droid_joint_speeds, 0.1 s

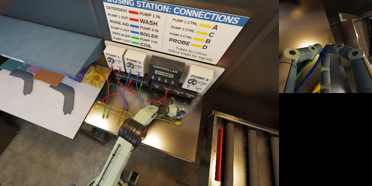R joints 9 49 84 81 -48 17, 648 -297 954, 39 -82 -42, -70 -56 44, 12, tips 0 -15 146, 11 6 145, -13 7 146. Torso joints 280. Base. Camera 199 -141 1909, 44 20 -88, 38 -93 -2

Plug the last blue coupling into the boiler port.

[0.05, -0.17, 0.43, -1.01, 0.07, 0.51, 1.00, 0.000, 0.000, 0.000, 0.000, 0.000, 0.000, 0.000, 0.000, 0.000, 0.000, 0.000, 0.000, 0.00]
